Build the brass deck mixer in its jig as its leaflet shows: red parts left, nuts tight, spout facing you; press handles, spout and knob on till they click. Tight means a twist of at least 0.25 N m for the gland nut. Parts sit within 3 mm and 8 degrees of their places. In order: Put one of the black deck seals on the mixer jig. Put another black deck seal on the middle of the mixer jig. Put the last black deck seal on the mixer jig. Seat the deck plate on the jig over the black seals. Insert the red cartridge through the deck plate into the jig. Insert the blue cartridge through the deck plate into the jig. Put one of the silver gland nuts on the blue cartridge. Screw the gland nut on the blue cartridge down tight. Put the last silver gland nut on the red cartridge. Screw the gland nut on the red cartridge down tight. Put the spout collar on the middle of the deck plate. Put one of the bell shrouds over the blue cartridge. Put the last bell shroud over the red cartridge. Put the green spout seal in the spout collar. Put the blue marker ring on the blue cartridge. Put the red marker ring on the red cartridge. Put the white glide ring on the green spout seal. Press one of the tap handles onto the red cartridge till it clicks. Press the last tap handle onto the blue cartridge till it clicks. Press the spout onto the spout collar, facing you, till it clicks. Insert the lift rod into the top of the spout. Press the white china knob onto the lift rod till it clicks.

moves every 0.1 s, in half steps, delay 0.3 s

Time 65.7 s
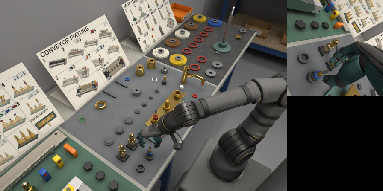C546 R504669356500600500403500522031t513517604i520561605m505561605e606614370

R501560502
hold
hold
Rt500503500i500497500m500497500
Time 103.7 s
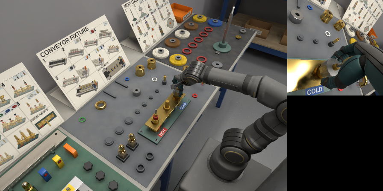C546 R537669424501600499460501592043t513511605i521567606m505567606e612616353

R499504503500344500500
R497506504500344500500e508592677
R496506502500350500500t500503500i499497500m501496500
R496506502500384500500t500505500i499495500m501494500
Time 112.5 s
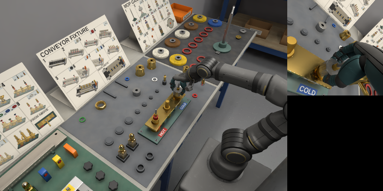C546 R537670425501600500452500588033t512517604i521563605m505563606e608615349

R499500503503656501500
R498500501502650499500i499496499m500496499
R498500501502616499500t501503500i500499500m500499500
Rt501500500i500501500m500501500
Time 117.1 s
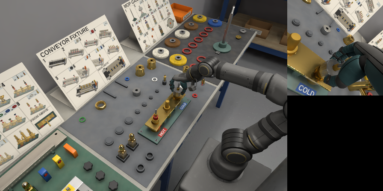C546 R537670425500600500432500574032t510517604i521561605m505562605e611615351

hold
Rt511530490i496484496
hold
hold
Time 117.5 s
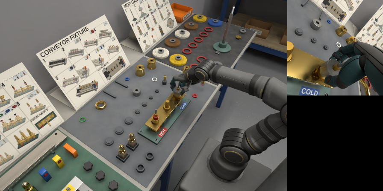C546 R537670425500600500442500581032t509517604i522561605m505562605e610615350

R498500501500518500500t509533487i496482494m500484494
R498500501500534500500t509537484i496479493m500482493
R498500501500548500500t510538483
R499500503500552500500m501481492
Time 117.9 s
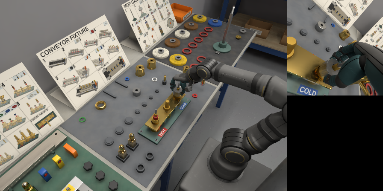C546 R537670425500600500436499577032t511517604i521561606m504562605e610615350

R499500503500540500500
hold
R501500502500512500500
Rt515538483
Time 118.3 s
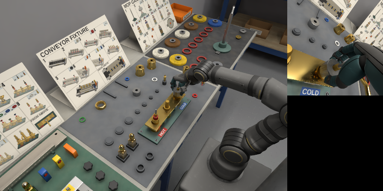C546 R537670425500600500455499590031t508518604i522561605m505562605e605614346

hold
hold
R498500501500512500500t516538483i496479493
R498500501500524500500
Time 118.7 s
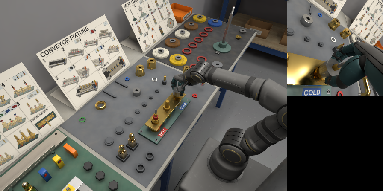C546 R537670425499600501462499592031t508518604i521561605m507562605e604614346

R498500501500534500500
R497500499500536500500t517539482
R497500499500528500500
hold
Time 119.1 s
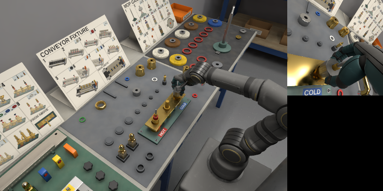C546 R537670425499600501469499595031t508518604i521561605m507562605e603613345

Rt519539482i495478493
hold
hold
Rt498530487i498479493m498479492
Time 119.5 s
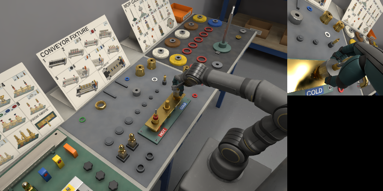C546 R537670425499600501480499598032t513517605i521561605m507562605e601613345

R510498498499504498500t486514494i500484495m499483494
R507498492497518499500t489496505m499487495
R509498491499534498500t490490508i500489497m499489496
R509500491499548498500t491486509i500491497m499491496
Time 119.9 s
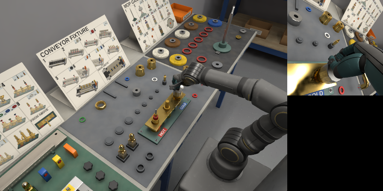C546 R536670426499600501481499598000t526553590i518555604m506557604e600612345

R509500491499552498500t491483510i500494498m499492497
R511502490500540500500t490481510i500496498m499494497
Rt490479511i500497499m499494498
Rt490479511i500498499m499495498
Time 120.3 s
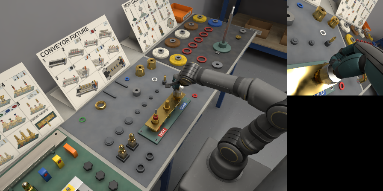C546 R535670426500600501500499600000t525552591i519554604m506558605e596611346

R513502490
Rt489481510i499497499m500494498
Rt489482510i499496499m500493498
R511504490497504499500t489485509i499495499m500492497
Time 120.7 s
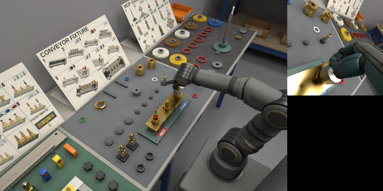C546 R536670426499600501510499599000t526550592i520555604m505559605e594611347

R511504490497518499500m500491497
R510504489497534499500t490491507i499489497m500486496
R512504488499548498500
R512504488499552498500m499486496
R512504488499540498500t489490507i499491498m498487496
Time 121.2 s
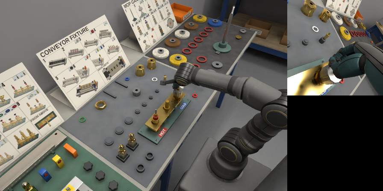C546 R535669426499600501517499599000t526550592i520554604m506559605e593611347

Rt489487508i499493499m498489497
R512506488t488485508i499495499m499490497
Rt488483508i499497499m499491497
Rt487481509i499498499m499492498
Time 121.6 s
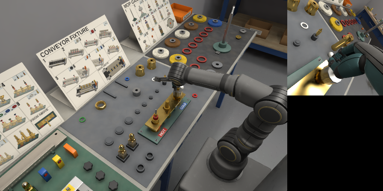C546 R535669427499600502537499593000t526549594i521553605m506559606e589610350

Rt487479509i499499499m499493498
R512506488496506497500t487478510i499500500m500494499
R511508486496520497500t487478510
R511508486497534499500m500494498
R509508487497548499500t486479509
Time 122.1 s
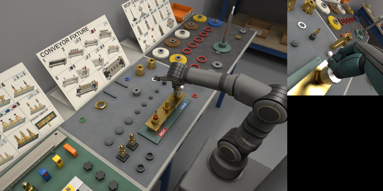C546 R536669427499600501539499592000t527547595i520554605m506559606e588610351

R509510487497550499500t486479509
R509510487498540496500t485479508m499494498
hold
Rt485483507
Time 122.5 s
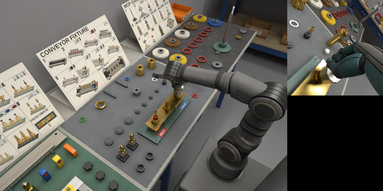C546 R536669427499600501557500582000t528544596i520555606m506560606e585609354

Rt485486506i499496499m499492498
Rt485489506i499495499
Rt485489505m499491497
R505512487
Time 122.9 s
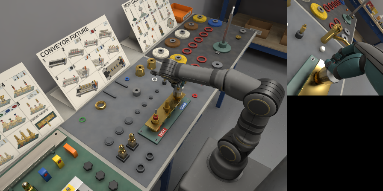C546 R536668427500600502565499576002t529542597i520554606m506559606e583609356

R502508490
R498506496
R495502503t485488506m500492498
R492500506497500499500t490487506i500497499m500493498
R493500503t491483507i500503500m500498499
Rt491475506i501513501m500507499
Rt490470505i500518500m500513499
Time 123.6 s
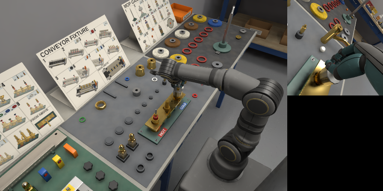C546 R536668428500600501565499576002t526540598i520552605m505558606e582609358

Rt489468504i500515500m500513500
Rt488475500m500508500
Rt494489499
Rt499499500
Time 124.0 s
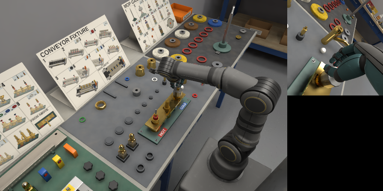C546 R535668428500600500565500576033t519519604i520565605m505565605e581609358

R502500499500498500500
R507504490500490500500t502504501
R513508481498472501500t501503500i500497500m500497500
R513508481498436501500t501504500i500498500m500498500
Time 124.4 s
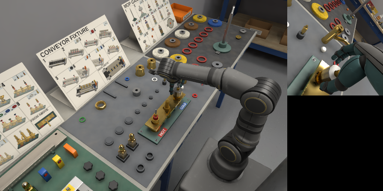C546 R535668428500600501565499576053t511505604i520570605m505571605e581609358

R510506489498398501500t501513499i500493500m500493499
R505502496500370500500t500502500i500499500m500499500e592518437
R502500499500358500500t500511499i500494500m500494499
R500498500500352500500t499496500i500502500m500502500
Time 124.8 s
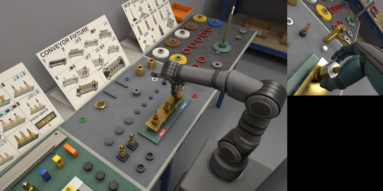C546 R537669425500600500550500587047t513509604i520568605m505569605e588610351

R501498502501352502500
R499498503501350502500i500503500
R500500504502358504500e594528582
R500502504501394502500
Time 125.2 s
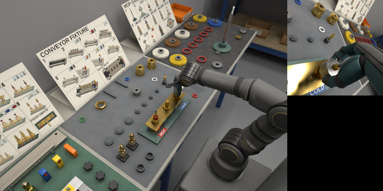C546 R537670424501600499477502597038t513515604i520566605m505566605e603613346

R500504504
hold
hold
hold
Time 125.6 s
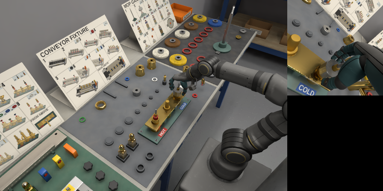C546 R537669425500600499419500559044t512511604i520568605m505568605e614617356

Rt500504500i500497500m500498500
Rt500509500i500492500m500492500
Rt500502500i500497500m500497500
Rt501511498i500495499m500496499
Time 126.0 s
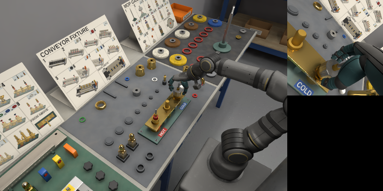C546 R537670425500600499416500554044t512511604i520567605m505567605e615617357

Rt502524494i499490498m500491497
Rt504536486i498483495m499484494
Rt504536486i498482496m499483495
Rt504536485i498481495m499482494
Rt504536485i498481495
hold
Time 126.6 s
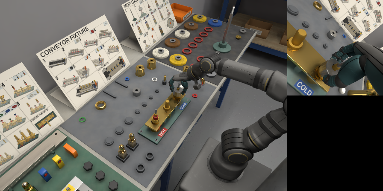C546 R537670425500600499416500554032t513518604i520562605m505563604e615617357

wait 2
R498500501500518500500
R498500501500538500500t504534486i498482495m500484494
R498500501500554500500
R499500503500558500500t505533488i497484496m500484495
R500500504500544500500t507532488
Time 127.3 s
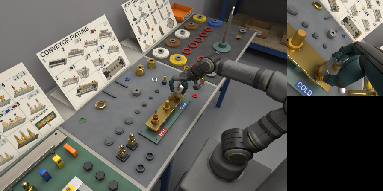C546 R537670425500600500420501560032t511518604i521562605m505563605e614616355

R500500504t510530489i497486496m499484495
Rt512529490m499485495
Rt514528491i497488497
Rt514527492m499486496
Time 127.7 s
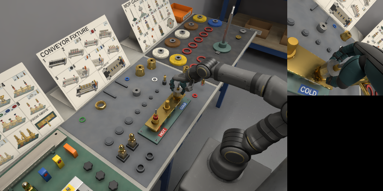C546 R537670424500600500437500578031t505518604i521561605m506564605e609615350

Rt514526492
R499500503500504500500t514530489i497485496m499485495
R498502501500510500500t513536485i497482495m499483494
R498502501500516500500t513537484i497481495
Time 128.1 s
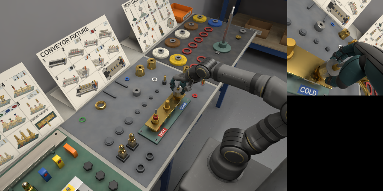C546 R537670425500600500438500579032t508518604i521562605m506562605e609615349

R497502499500516500500t513538484
Rt514538483i496481494
hold
hold
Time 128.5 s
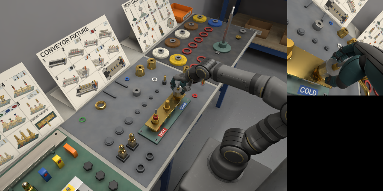C546 R537670425500600500442500582031t507518604i521561605m505562605e608614348

Rt517537483
hold
Rt514529490i497485496m499487495
Rt505510498i499495499m500495499
Rt500499500i500501500m500501500
Rt500499500i500501500
R498500501t501499500i500502500m500502500
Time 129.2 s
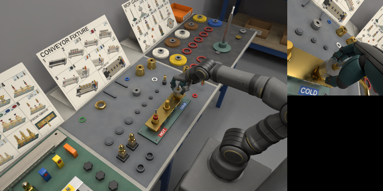C546 R537670425500600500444500583032t507518604i521562605m505562605e608614348

Rt501498500i500502500m500502500
Rt502494500i500506500m500505500
Rt505490500i500508500m500509500
Rt505493500i499506500m500506500
Rt504497500i499501500m500502500
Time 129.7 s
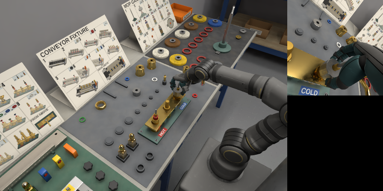C546 R537670425500600500445500583038t506515604i521565605m505565605e607614348

Rm500498500
Rt501502501
hold
hold
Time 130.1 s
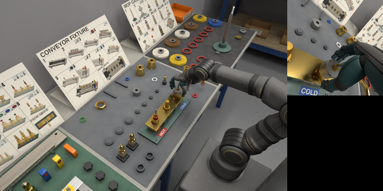C546 R537670425500600500445500583050t512508604i520570605m505570605e607614348

R500474500t501499500i500501500m500501500
R496444502
R484410508500496500500
R467394513500494500500i500501500m500501500
R449404519500492500500
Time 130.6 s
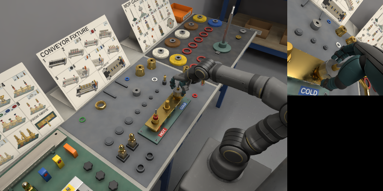C546 R537667425500600500445500583049t512508605i520570605m505570605e608614348

R438430522500490500500
R425478528500488500500
R411524533500486500500
R401560538500486500500
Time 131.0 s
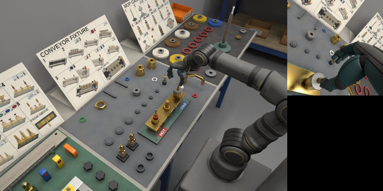C546 R531652427500600500442500581051t513508604i520571605m505571605e603612352

R397578539500486500500
R395584540501484502500
R393586541501484502500
R392586539501484502500
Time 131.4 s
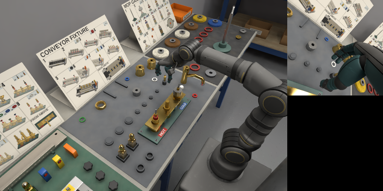C546 R517657432501600499436501577051t513508604i520571605m505571605e591609359

R395586540501484502500
R406578535501486502500
R422566532501488502500
R448544522
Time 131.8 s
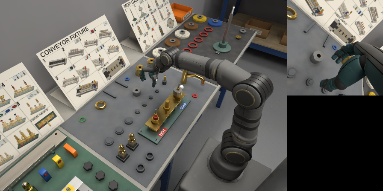C546 R500671439501600499429501571051t513508604i520571605m505571605e573611366

R471524514
R489510505
hold
hold
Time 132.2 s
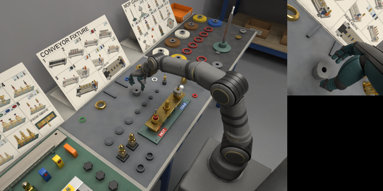C546 R490679443501600499426501567051t513508604i520571605m505571605e563614371

hold
R500514500
R502530499
R502544499
R500546500
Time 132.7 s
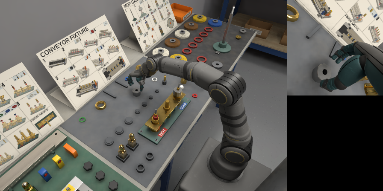C546 R490679443500600500426500567051t513508604i520571605m505571605e562614371

R501534502
R501520502
hold
Rt500503500i500497500m500497500
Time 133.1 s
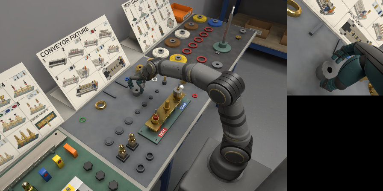C546 R490686442500600499426500567051t513508604i520571605m505571605e561615372

Rt500509500i500491500m500492500
Rt500512500i500488500m500488500
Rt500505500i500495500m500494500
Rt501509498i500497499m500497499
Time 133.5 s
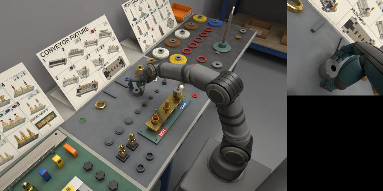C546 R490687443500600500426500567049t513509604i520570605m505570605e561615372

Rt502523494i499490498m500491497
Rt503536487i498483496m499484494
Rt503535487i498482496m499483494
Rt504536485i498479494m499480493
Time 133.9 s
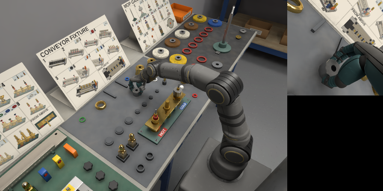C546 R490687443500600500426500567035t513515604i520563605m505563605e561615372

hold
hold
Rt504534486i497481494m501481493
Rt503532488i497482495m501483494
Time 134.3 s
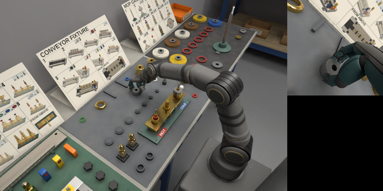C546 R490687443500600500426500567032t513518604i521562605m504563605e561615372

Rt503529490i497484496m501484495
Rt502526492i497486497m500486496
R501496497t502523493i497487497m500488496
R505476487t502521494i497488497
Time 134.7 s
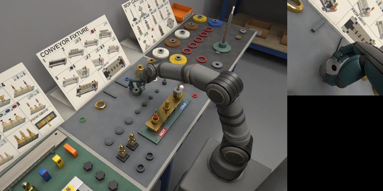C546 R490687443500600500426500567032t513518604i521562605m505563605e561615372

R511452473500502500500t502520495i498489498m500489497
R523428445500504500500t502523493i498487497m500488496
R533414419500508500500t503528491i498485496m500486495
R542410401500508500500t503530490i498484496m500485495
R544408391500510500500t503531489m500484494
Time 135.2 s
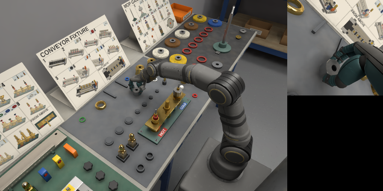C546 R491684440500600500426500567033t513517604i521562605m505563605e565613369

R546410390500510500500i497483496
R546410390499510498500
R546410390499510498500
R546410390499510498500
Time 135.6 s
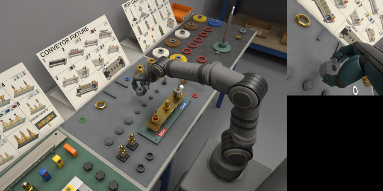C546 R497670425500600500429500570032t513517604i521562605m505562605e582609362

R547420388499510498500t503530490i498484496m500485495
R546434386499510498500
R544464391499510498500t503528491i498485496
R539490404500508500500m501486496e554516488
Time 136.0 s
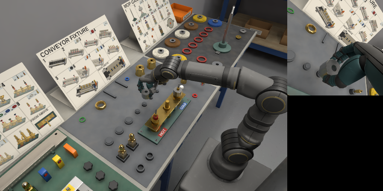C546 R503656408500600500433500574032t513517604i520562605m505562605e596610358

R527506435500506500500t503527491i497486496e537512494
hold
R505502487499502498500t503526492m500487496
R501500497
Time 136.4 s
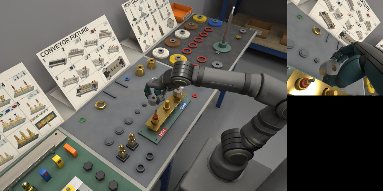C546 R510651391499600500437499577032t513517604i521561605m505562605e606613355

hold
hold
R499510503t503527491m500486495
R499524503
